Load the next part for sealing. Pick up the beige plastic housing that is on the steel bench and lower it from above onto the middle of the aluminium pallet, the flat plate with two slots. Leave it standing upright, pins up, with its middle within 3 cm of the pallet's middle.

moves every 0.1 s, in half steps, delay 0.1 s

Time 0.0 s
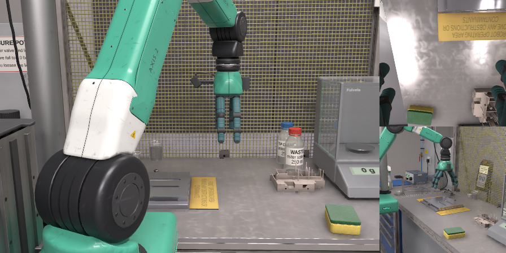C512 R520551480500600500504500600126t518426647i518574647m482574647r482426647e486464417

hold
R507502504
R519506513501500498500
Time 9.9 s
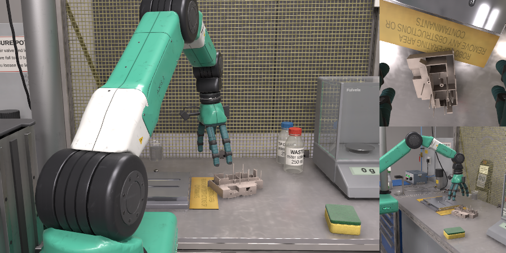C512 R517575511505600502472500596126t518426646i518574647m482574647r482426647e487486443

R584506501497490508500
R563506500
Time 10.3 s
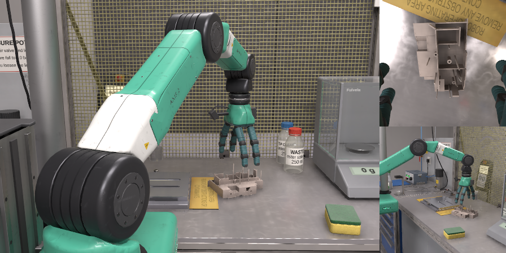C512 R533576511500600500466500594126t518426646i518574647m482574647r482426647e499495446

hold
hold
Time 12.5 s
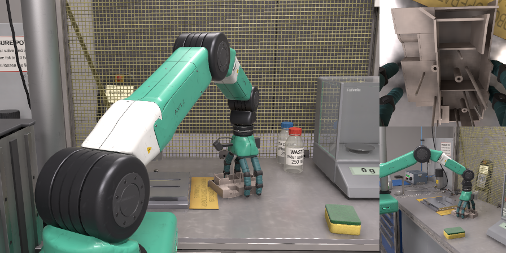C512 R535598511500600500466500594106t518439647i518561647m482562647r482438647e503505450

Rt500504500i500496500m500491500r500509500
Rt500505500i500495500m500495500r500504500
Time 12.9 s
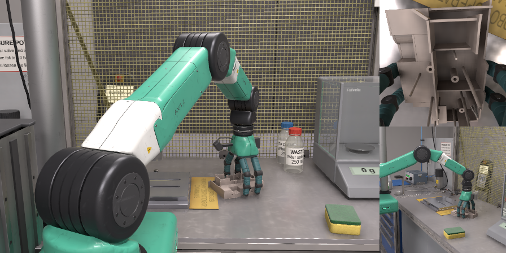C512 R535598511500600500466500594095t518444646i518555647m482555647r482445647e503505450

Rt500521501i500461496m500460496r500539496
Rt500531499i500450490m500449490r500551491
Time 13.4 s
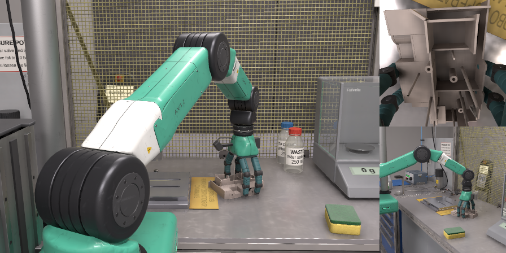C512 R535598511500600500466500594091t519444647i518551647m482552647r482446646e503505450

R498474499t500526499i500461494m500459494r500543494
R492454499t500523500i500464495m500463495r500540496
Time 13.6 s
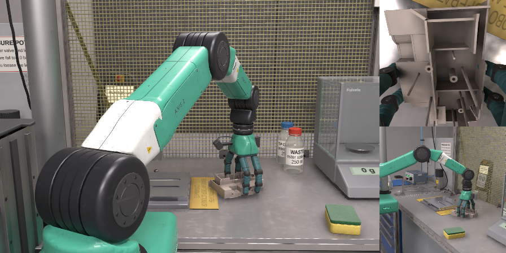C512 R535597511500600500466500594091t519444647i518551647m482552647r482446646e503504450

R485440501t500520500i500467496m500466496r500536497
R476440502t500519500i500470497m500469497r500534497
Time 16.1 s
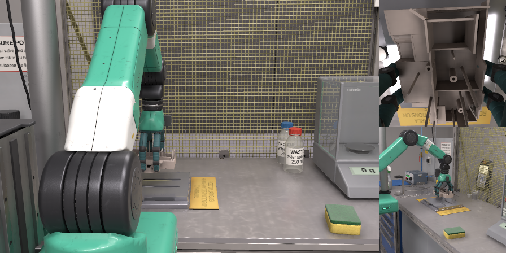C512 R470580510498600499506501600091t519444647i518551647m482552647r482445647e467482444

hold
hold
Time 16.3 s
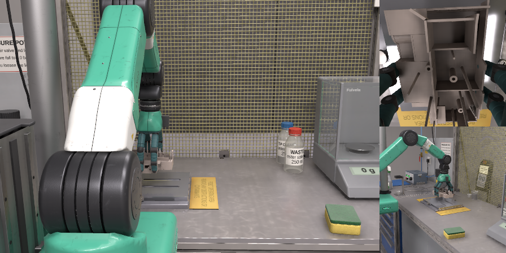C512 R469580510498600499506501600091t519444647i518551647m482552647r482445647e467482444

R500512500
R499524502
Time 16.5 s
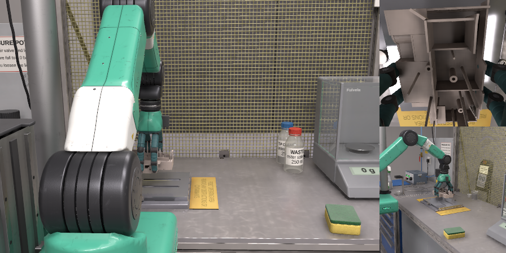C512 R469580510498600499506501600091t519444647i518551647m482552647r482445647e467482444

R499538502501500503500
R502542501
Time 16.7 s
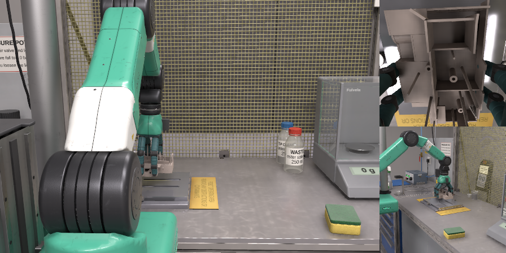C512 R469583510498600499506501600091t519444647i518551647m482552647r482445647e467483445

R503538499
R500530500502498501500
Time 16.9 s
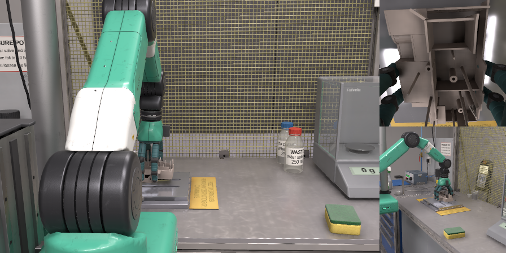C512 R469588510497600500506500600091t519444647i518551647m482552647r482445647e467485446

R499522502
R500514500
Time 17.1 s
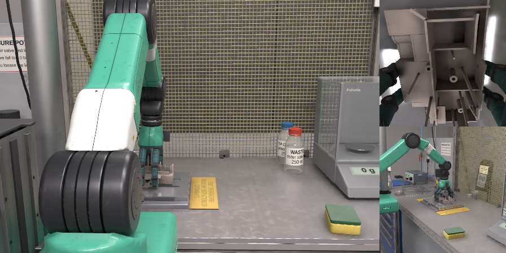C512 R469591510496600500505500600091t519444647i518551647m482552647r482445647e467486448

hold
hold
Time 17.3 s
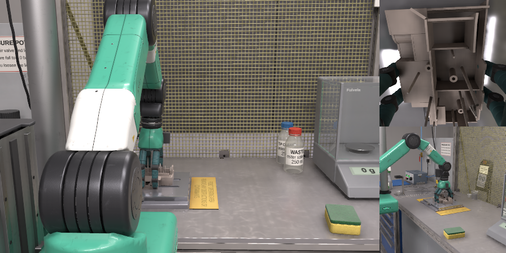C512 R469592510497600501505500600091t519444647i518551647m482552647r482445647e467487448

Rt499518501i501471498m501470498r501534498
hold
Rt499512501i501478499m501478499r501526500
Rt500505500i500493500m500492500r500509500
Rt501499500i500501500m500501500r500499500
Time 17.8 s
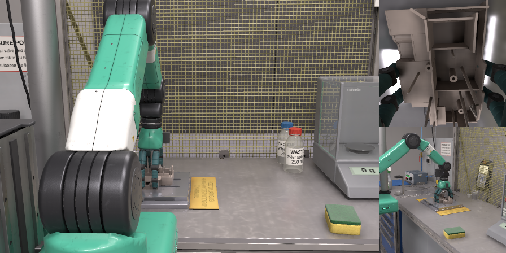C512 R469592510497600500505500600092t518443647i518551647m482552647r482445647e467487448

Rt501497500i500503500m500503500r500497500
R500502500t500495500i500504500m500504500r500495500
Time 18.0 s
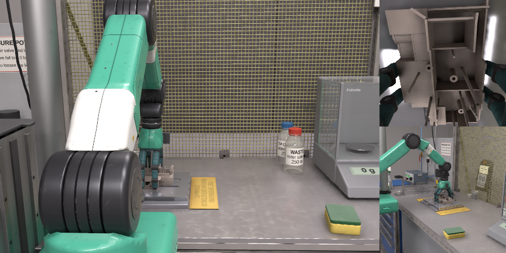C512 R469592510497600500505500600095t519442647i518553647m482554647r482444646e467487448

Rt500485499i500518500m500517500r500484500
Rt500485499i500520500m500519500r500483500
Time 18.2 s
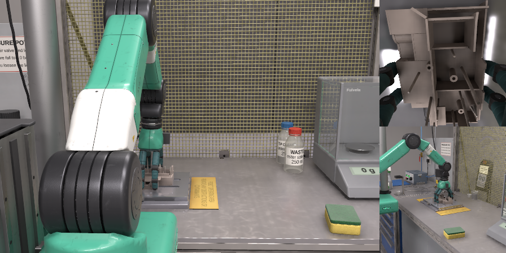C512 R469592510496600500505500600101t519439647i518556647m482556647r482440647e467487448

Rt500490499r500489500
Ri500505499
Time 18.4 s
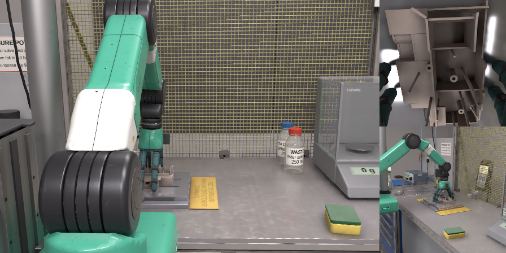C512 R469592510496600501505500600126t519427646i518572647m482572647r482427646e467487448

hold
hold
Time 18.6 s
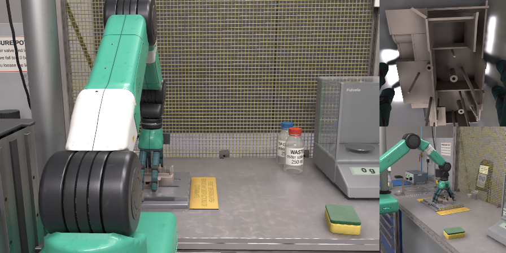C512 R469592510496600501505500600126t519425646i518574647m482574647r482426647e467487448

Rt500501500
R500498500
R500486500
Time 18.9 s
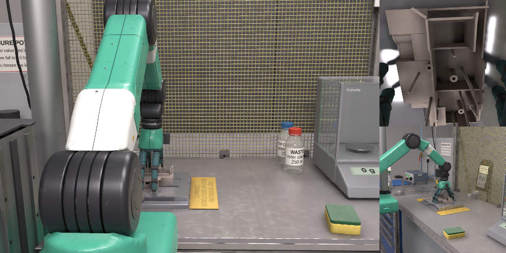C512 R469592510496600501505500600126t519426646i518574646m482574647r482426647e467487448

R500468500
R503444499
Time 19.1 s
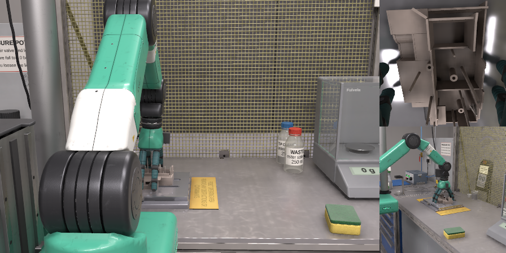C512 R469591510496600500505500600126t519426646i518574646m482574647r482426647e467486448

R501424496
R501408490
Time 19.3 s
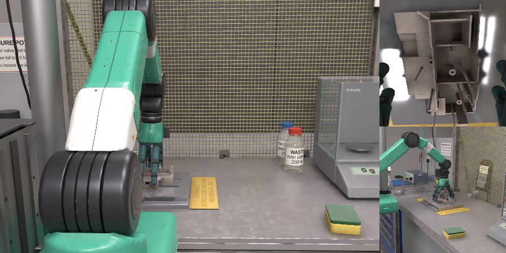C512 R469586510496600501505500600126t519426646i518574646m482574647r482426647e467484446

R501402485
R502410482
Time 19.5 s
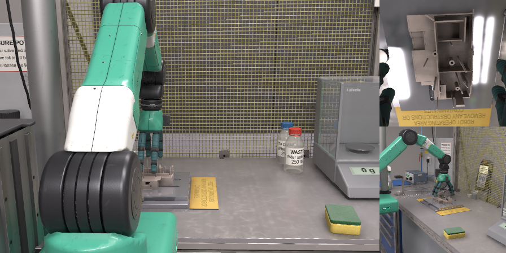C512 R469576509496600501505499600126t519426646i518574646m482574647r482426647e467480442

R501428479
R500450481
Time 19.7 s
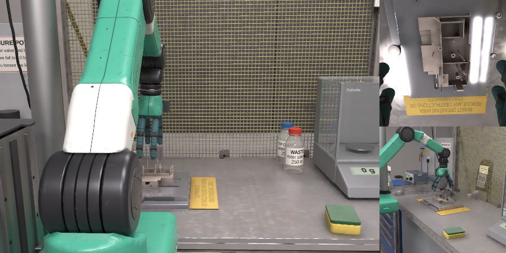C512 R469566507496600501505499600126t519426646i518574646m482574647r482426647e467475437

R499466483
R499484489
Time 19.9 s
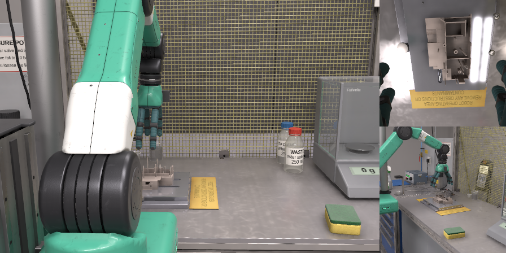C512 R469561505496600501505499600126t519426646i518574646m482574647r482426647e467473434

hold
hold
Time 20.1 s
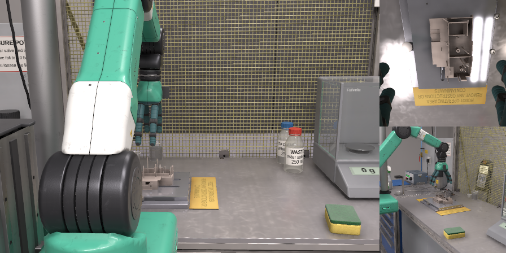C512 R469558504496600501505499600126t519426646i518574646m482574647r482426647e467471432

hold
hold
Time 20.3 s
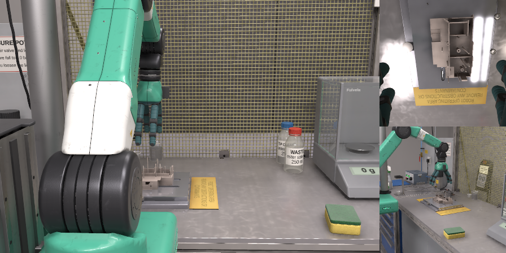C512 R469559504496600501505500600126t519426646i518574646m482574647r482426647e467471433

hold
hold
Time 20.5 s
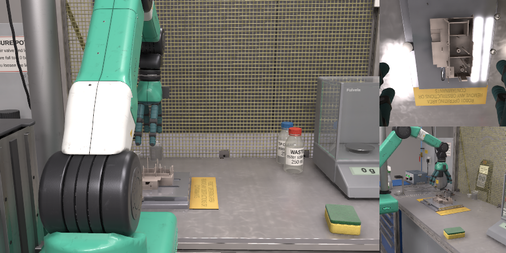C512 R469559504496600501505500600126t519426646i518574646m482574647r482426647e467471433

hold
hold
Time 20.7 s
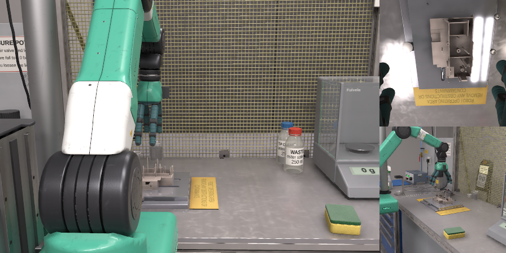C512 R469559504496600501505500600126t519426646i518574646m482574647r482426647e467471433

hold
hold
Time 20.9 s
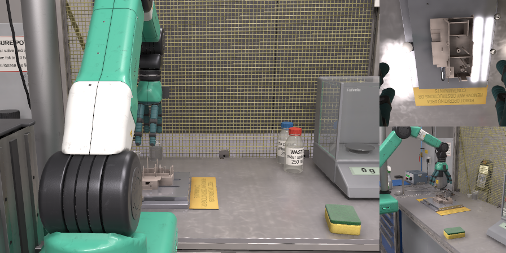C512 R469559504496600501505500600126t519426646i518574646m482574647r482426647e467471433

hold
